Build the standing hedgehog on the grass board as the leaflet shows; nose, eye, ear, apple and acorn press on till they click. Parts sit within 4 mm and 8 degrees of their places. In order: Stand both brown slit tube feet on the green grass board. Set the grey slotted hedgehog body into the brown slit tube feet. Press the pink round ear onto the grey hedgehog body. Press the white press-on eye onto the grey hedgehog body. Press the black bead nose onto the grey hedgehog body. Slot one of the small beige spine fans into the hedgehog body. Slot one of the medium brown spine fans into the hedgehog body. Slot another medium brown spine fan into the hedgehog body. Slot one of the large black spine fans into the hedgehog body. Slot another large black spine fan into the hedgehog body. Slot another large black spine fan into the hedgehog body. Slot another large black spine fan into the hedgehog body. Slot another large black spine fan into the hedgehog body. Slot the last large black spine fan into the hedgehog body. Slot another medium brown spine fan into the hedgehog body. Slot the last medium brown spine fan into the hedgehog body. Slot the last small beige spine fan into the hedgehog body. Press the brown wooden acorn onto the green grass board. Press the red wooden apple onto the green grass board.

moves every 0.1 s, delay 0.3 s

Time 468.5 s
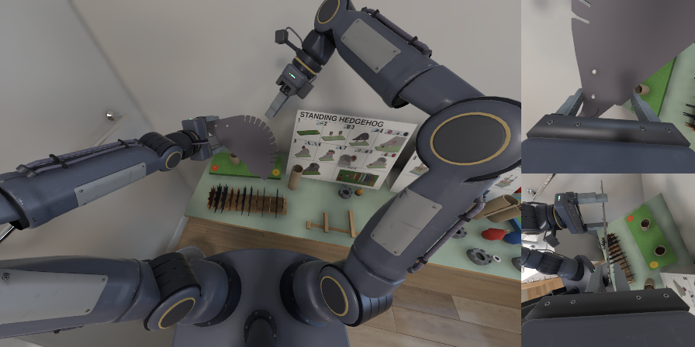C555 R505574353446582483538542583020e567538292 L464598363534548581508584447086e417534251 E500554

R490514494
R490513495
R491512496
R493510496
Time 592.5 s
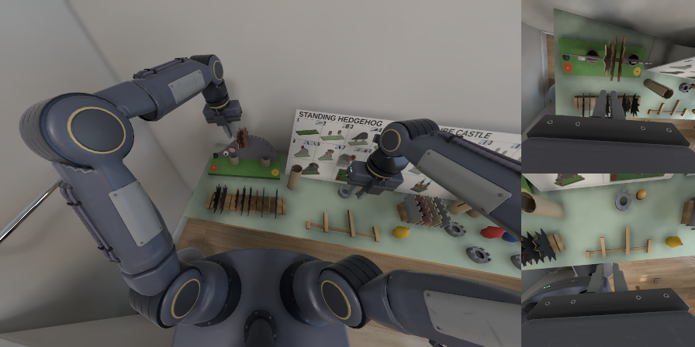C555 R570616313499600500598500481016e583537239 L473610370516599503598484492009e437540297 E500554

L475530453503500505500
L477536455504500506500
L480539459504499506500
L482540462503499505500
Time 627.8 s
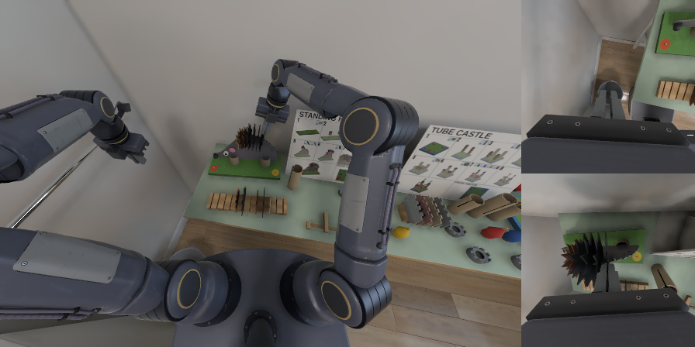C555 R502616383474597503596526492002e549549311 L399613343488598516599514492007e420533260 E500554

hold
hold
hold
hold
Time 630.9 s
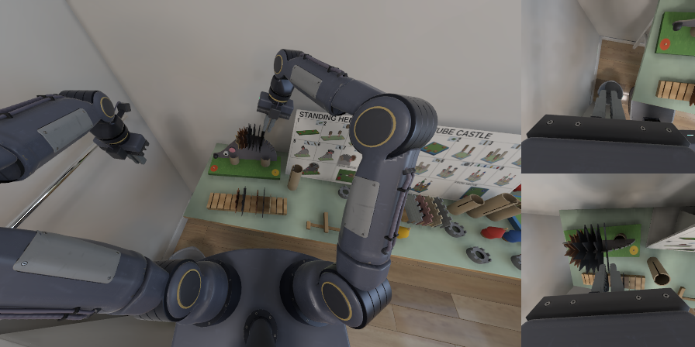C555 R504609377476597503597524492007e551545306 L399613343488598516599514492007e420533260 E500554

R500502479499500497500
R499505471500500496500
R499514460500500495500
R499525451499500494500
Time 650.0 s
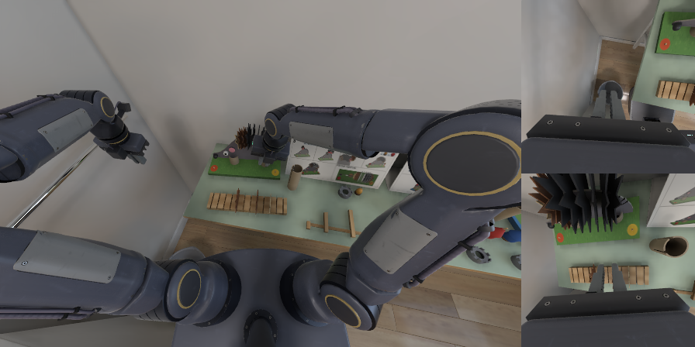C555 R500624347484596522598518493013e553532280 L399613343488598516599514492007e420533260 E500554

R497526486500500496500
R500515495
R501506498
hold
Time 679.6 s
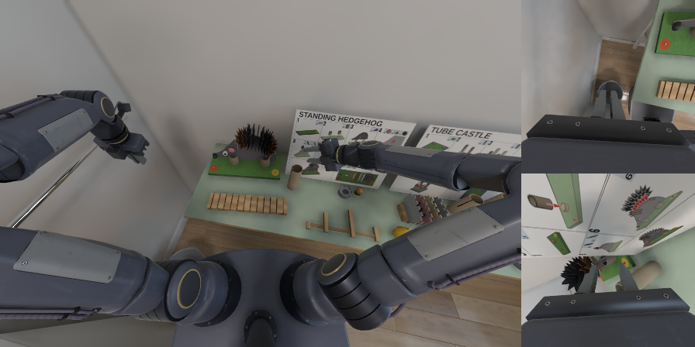C555 R547631367439560552535579450038e600549278 L399613343488598516599514492007e420533260 E500554

R518502492492506505500
R528503489488509508500
R535506487484512510500
R536510486483513511500
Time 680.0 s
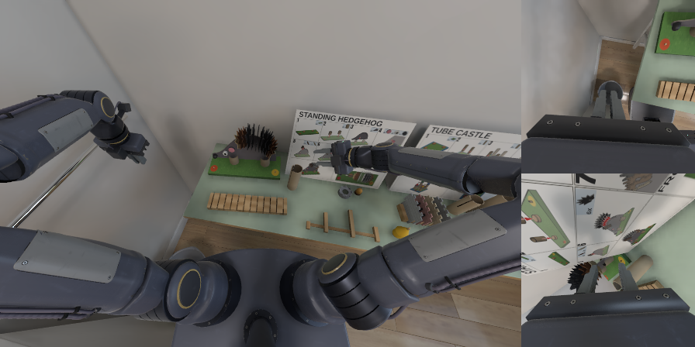C555 R555632364438560550523575438038e599547275 L399613343488598516599514492007e420533260 E500554

R529510489486511509500
R519507492490507506500
R514505494493505504500
R514505495493505504500
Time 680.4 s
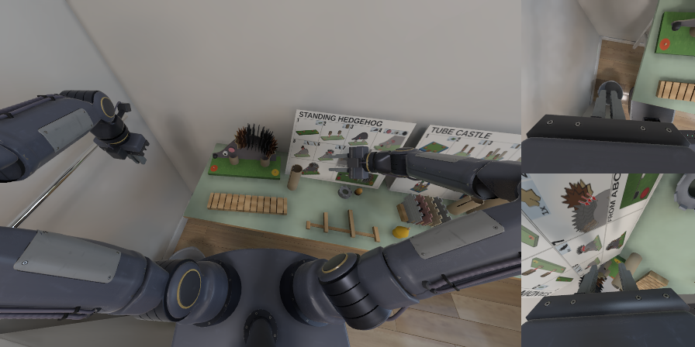C555 R570635359437562547500560420038e599546273 L399613343488598516599514492007e420533260 E500554

R522508492490508506500
R530513488485512508500
R537516485481514510500
R539517484480515511500
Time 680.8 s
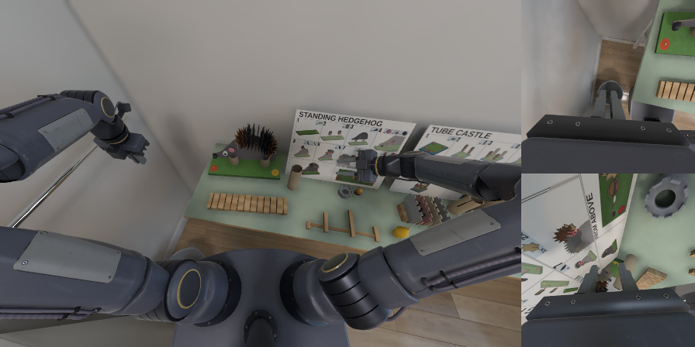C555 R577638357437563545488549414038e601548274 L399613343488598516599514492007e420533260 E500554

R542520484480516511500
R540521486481516510500
R529522489486511507500
R516522493493506504500
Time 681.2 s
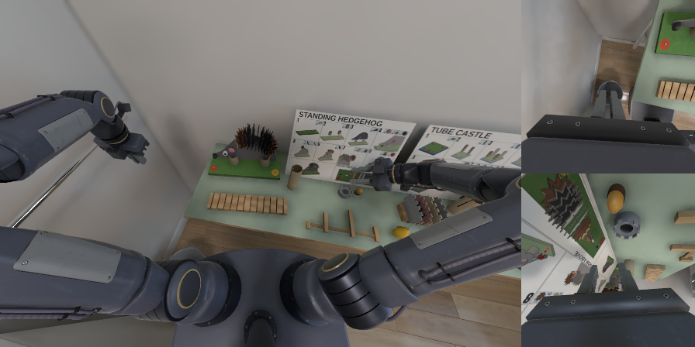C555 R593645350436566540463520409038e604552276 L399613343488598516599514492007e420533260 E500554

R507514496
R502505498499501500500
hold
hold
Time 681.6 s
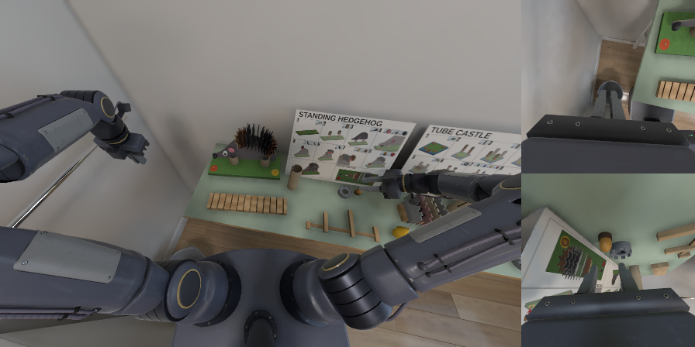C555 R604655347435566538449500414038e610559280 L399613343488598516599514492007e420533260 E500554

hold
hold
R499498500
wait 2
R499499499
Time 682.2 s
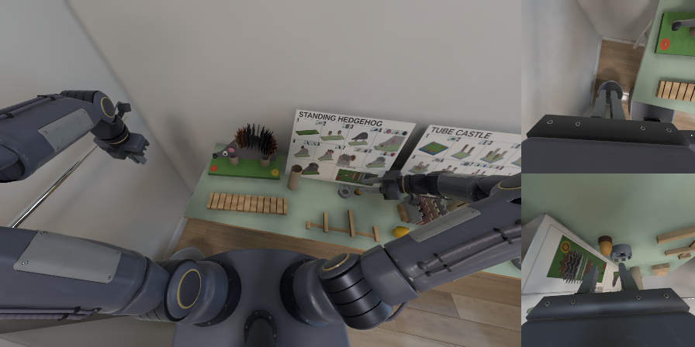C555 R604655347436567538449499414038e611560280 L399613343488598516599514492007e420533260 E500554

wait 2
R500507499
R501515499
R501520499
R501521499
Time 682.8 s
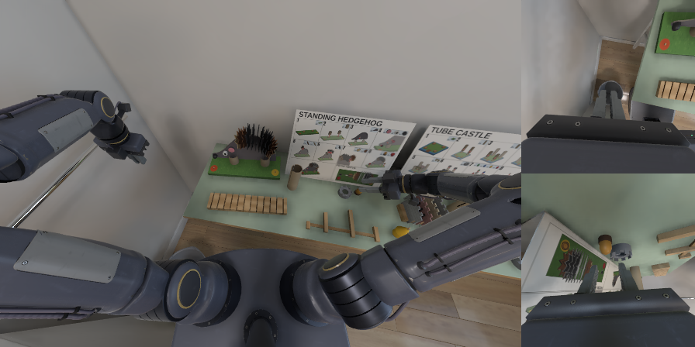C555 R604655347436567538449500414038e610560280 L399613343488598516599514492007e420533260 E500554

R501519499
R501514500e507511501
R500507500
R500501499
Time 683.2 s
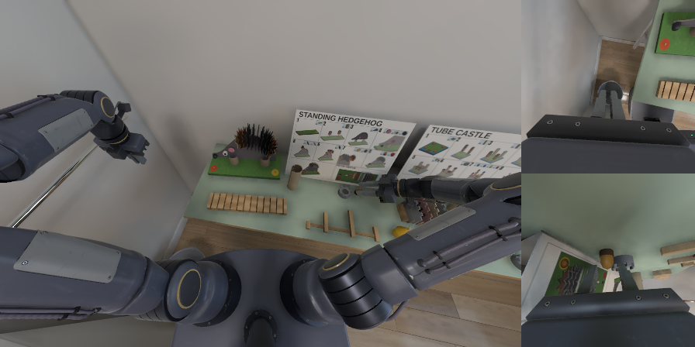C555 R605663347435566538449499414038e614565282 L399613343488598516599514492007e420533260 E500554

hold
R499499499500500500462
hold
hold
hold
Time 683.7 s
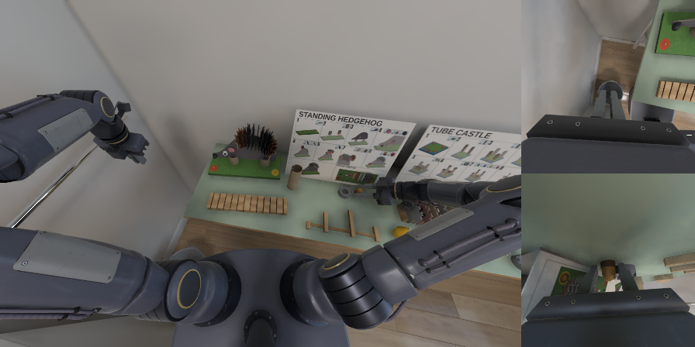C555 R605667347436567538449500414038e615568283 L399613343488598516599514492007e420533260 E500554

hold
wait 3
R500486498
R498472497500501499500
R487465492499506498500
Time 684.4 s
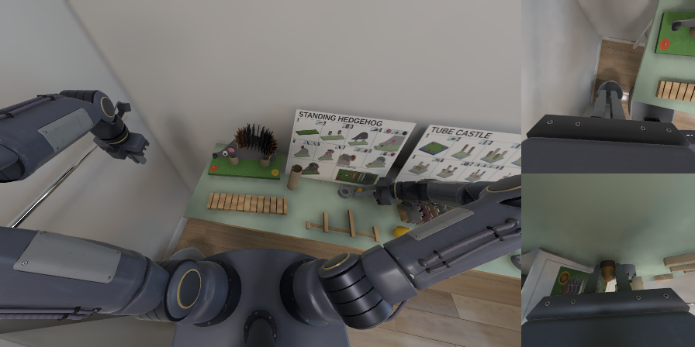C555 R605667347436567538449499414024e615568283 L399613343488598516599514492007e420533260 E500554

R474465487497512498500
R463468483496517497500
R454471480495522497500
R450474479494524496500
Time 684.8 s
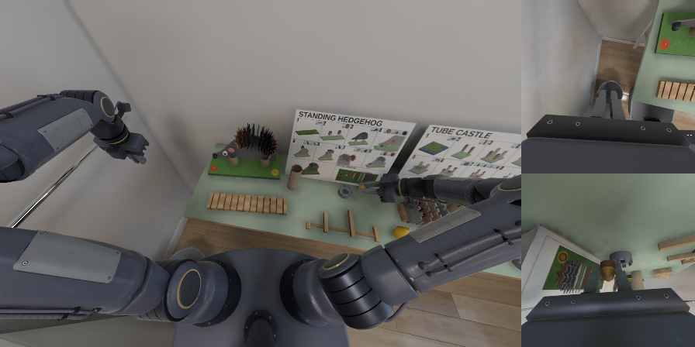C555 R603658345438568540446500416024e610559279 L399613343487598516599514492007e420533260 E500554

R450477481494524496500
R451482486495523497500
R456487490497520498500
R470494495499513499500
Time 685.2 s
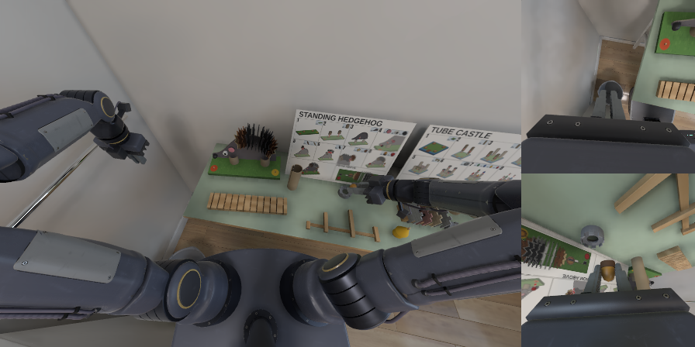C555 R585645338456574551422498437024e591539265 L399613343488598516599514492007e420533260 E500554

R481499499499508500500
R480500503499508500500
R474500504500511499500
R464500505501514499500
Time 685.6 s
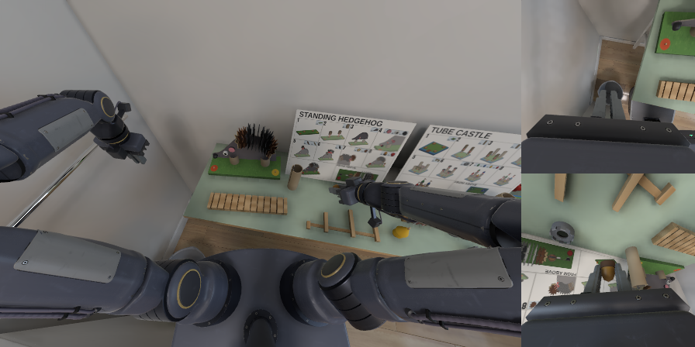C555 R567639334476578558407499462024e576532252 L399613344488598516599514492007e420533261 E500554

R459501504501516499500
R468500502501514499500
R479499501501510499500
R482500502501508499500e512509532
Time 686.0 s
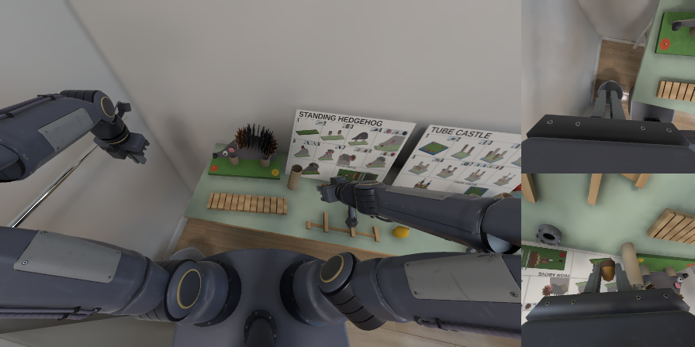C555 R554640336486578561402499479024e578533254 L399613344488598516599514492007e420533261 E500554

R479501504502509499500
R472504510503514500500
R465506515504517500500
R459509520505519499500
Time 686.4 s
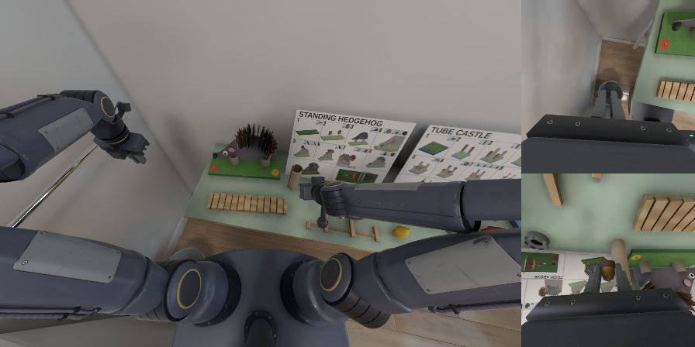C555 R543640336498578563400501496024e583536266 L399613344488598516599514492007e420533261 E500554

R457512525506521498500
R457516528507522498500
R459518529508522498500
R469518529507519499500
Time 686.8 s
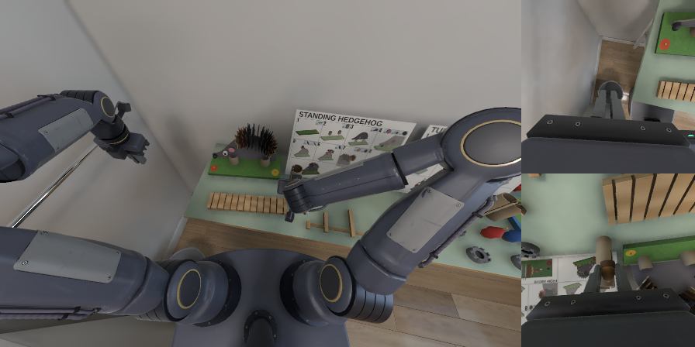C555 R528643343514575565402501520024e578547301 L399613343488598516599514492007e420533260 E500554

R487518529505513500500
R504517528503506500500
R513513524501502500500
R513508516
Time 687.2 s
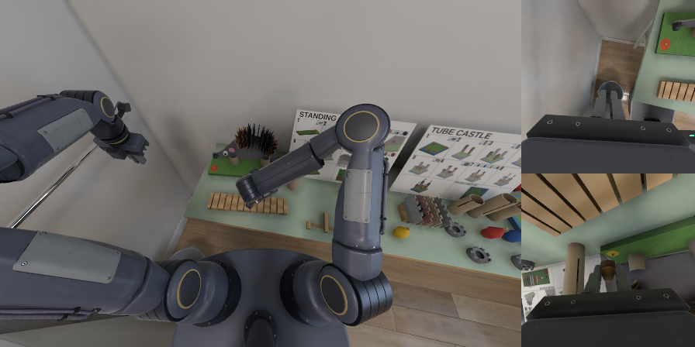C555 R511651355537568564413500550024e550563323 L399613343488598516599514492007e421533260 E500554

R508504508
hold
R501499499
hold
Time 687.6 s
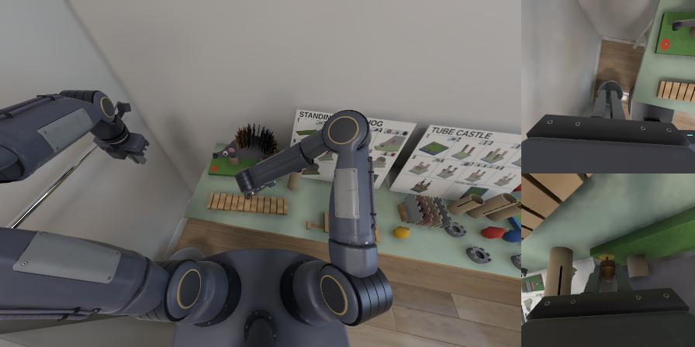C555 R513657366541566563417499555024e549568327 L399613343488598516599514492007e420533260 E500554

hold
hold
R502500499
hold
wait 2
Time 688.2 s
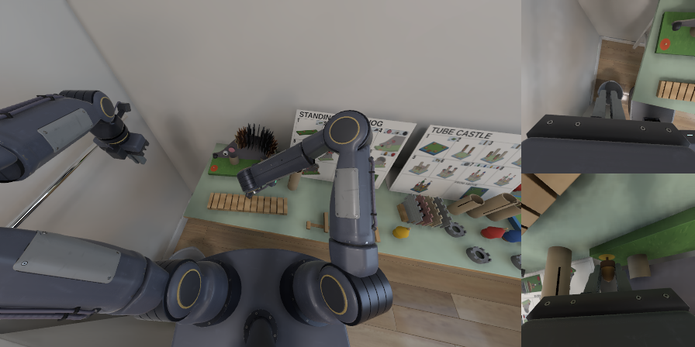C555 R514657366541566563417499555024e550568327 L399613343488598516599514492007e420533260 E500554

R505500505
R509502510
R509504511
R507505509
R505503505
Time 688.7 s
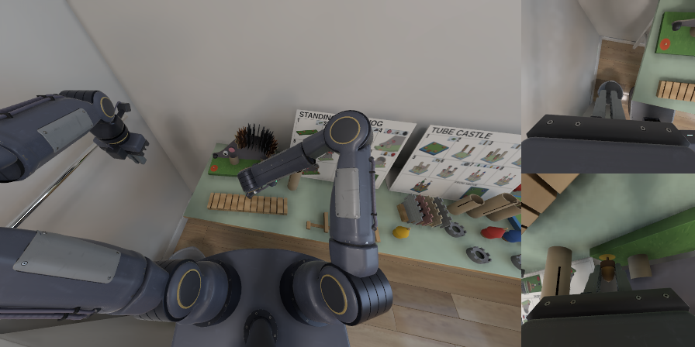C555 R515658367541566563417499555024e551569327 L399613343488598516599514492007e420533260 E500554

hold
hold
hold
hold
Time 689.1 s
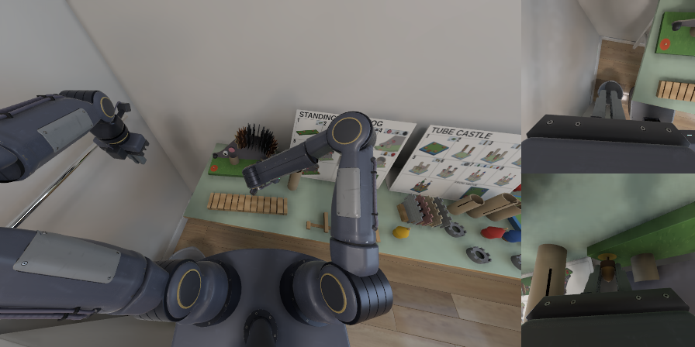C555 R518660371541566563417499555024e553570328 L399613343488598516599514492007e420533260 E500554

R500499500
R500500501
R500502501
R500503500
R500503499
R500503499
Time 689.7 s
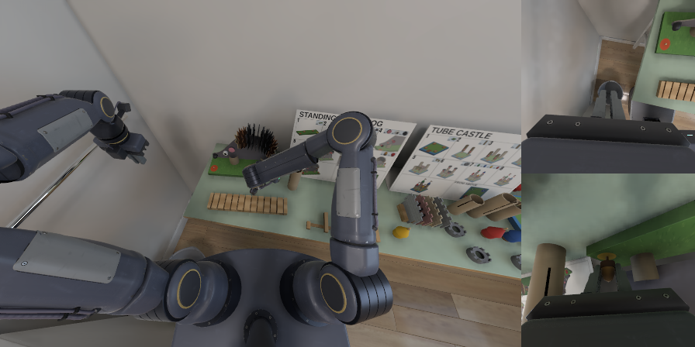C555 R517660372541566563417499555024e553570328 L399613343488598516599514492007e420533260 E500554

R501504499
R501506499
R501507499e502507504
R501500499e501500500
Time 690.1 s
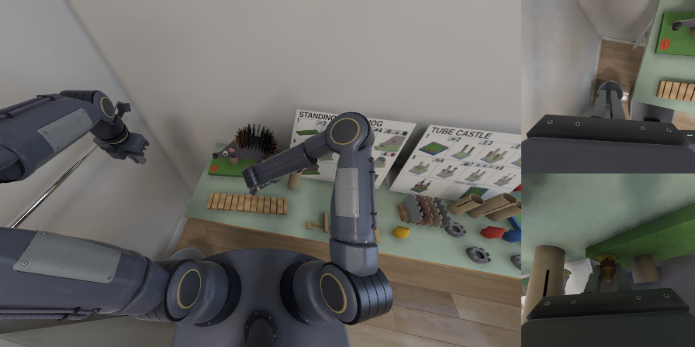C555 R517660372541565564417499555024e552571328 L399613343488598516599514492007e420533260 E500554

hold
hold
hold
hold
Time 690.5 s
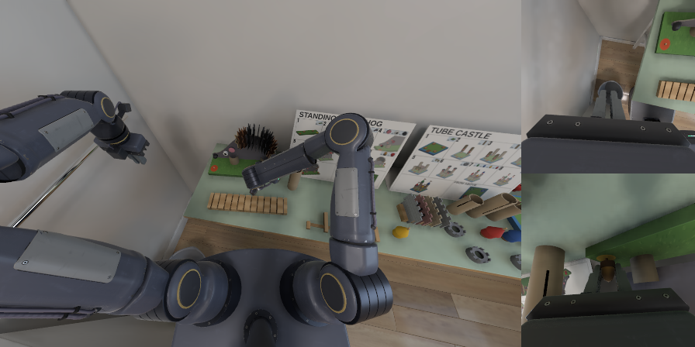C555 R517660372541565564417499555024e552571328 L399613344488598516599514492007e420533260 E500554

R501500499500500500500
hold
R501502499
R501503499
R501504499
R501505499
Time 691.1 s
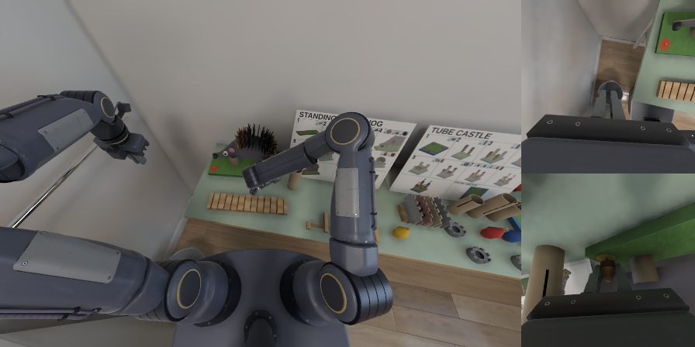C555 R517660372541566563416499555024e552571328 L399613343488598516599514492007e420533260 E500554

R501506499
R501507499
R502508499
R502510499
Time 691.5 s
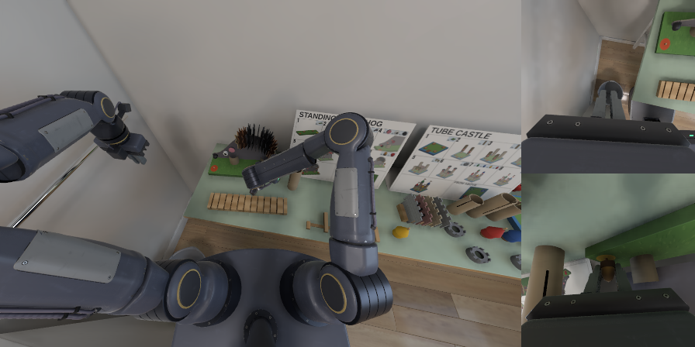C555 R517661372541565564416499555024e552571329 L399613343488598516599514492007e420533260 E500554

R502511499
R501499499499500501500
R501499499
hold
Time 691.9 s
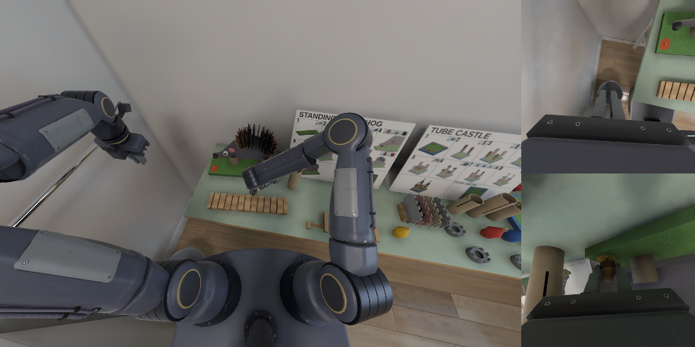C555 R517661372541564565417498555024e551571329 L399613344488598516599514492007e420533261 E500554

hold
hold
hold
R501498499499500500500
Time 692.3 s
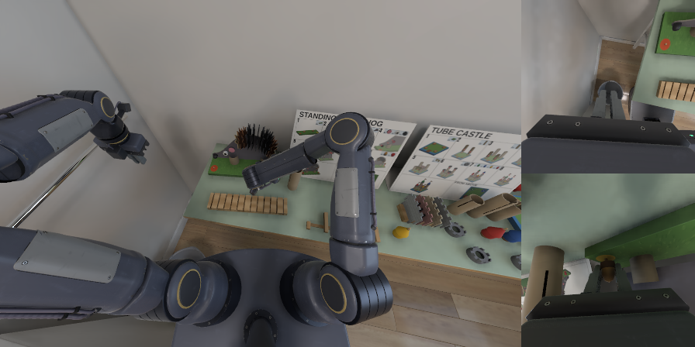C555 R517660372541565564416498555024e552571328 L399613343488598516599514492007e420533260 E500554

R501497499
hold
R500498500
hold
hold
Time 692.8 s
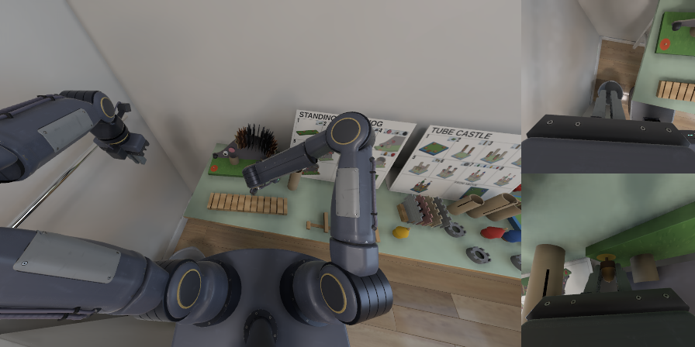C555 R517660372541566563417499555024e552570328 L399613343488598516599514492007e420533260 E500554

hold
R501500498
R501502497
R501503498
R501503499
R501502499
R501502499
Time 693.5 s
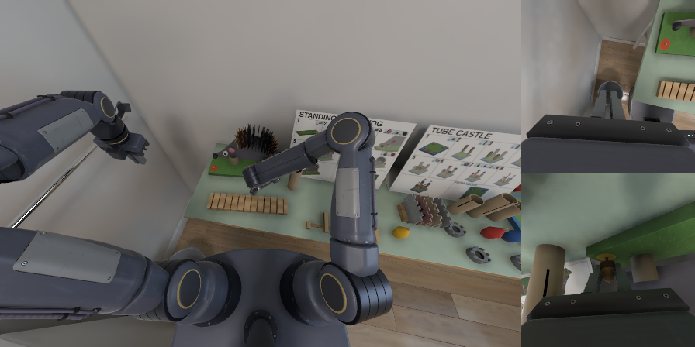C555 R517660372541566563416499555024e552570328 L399613343488598516599514492007e420533260 E500554

R501503499
R500503499
R500503499
R500503499
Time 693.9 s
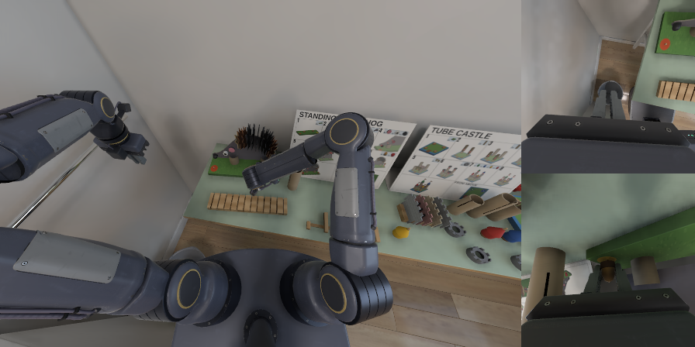C555 R517661372541566563416499555024e552571328 L399613343488598516599514492007e420533260 E500554

hold
hold
R501499499
hold
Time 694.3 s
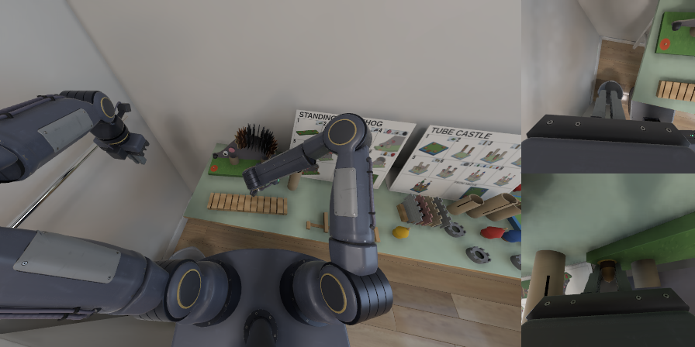C555 R517663372541566563417499555024e551572329 L399613343488598516599514492007e420533260 E500554

hold
hold
R500499499500500499515
R500499499500500499510
hold
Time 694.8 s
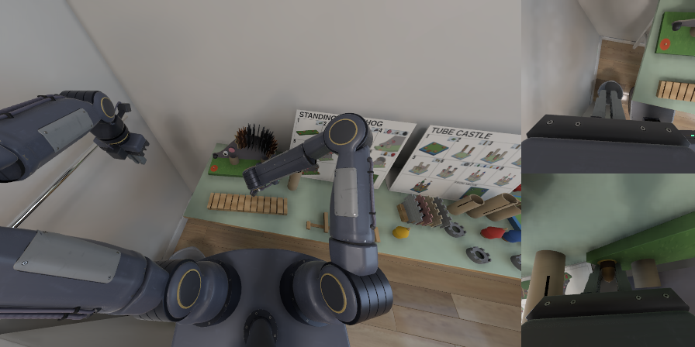C555 R517663371541566563417499555024e552572329 L399613343488598516599514492007e420533260 E500554

hold
hold
R501500500
R499498497 L506500501501500500540
